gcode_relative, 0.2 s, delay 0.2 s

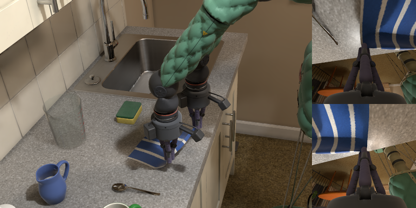R 467 269 56, 0 0 -100, 27 -96 0, 4. L 509 430 56, 0 0 -100, 27 -96 0, 4. Camera 203 1252 831, 31 -77 -56, -94 -32 -8

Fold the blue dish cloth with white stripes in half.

T1 G91 G1 X0.1 Y0.0 Z0.0 A0.0 B0.0 C0.0 S2.8
T2 G91 G1 X-0.4 Y0.4 Z0.7 A-0.1 B0.1 C0.0 S0.0
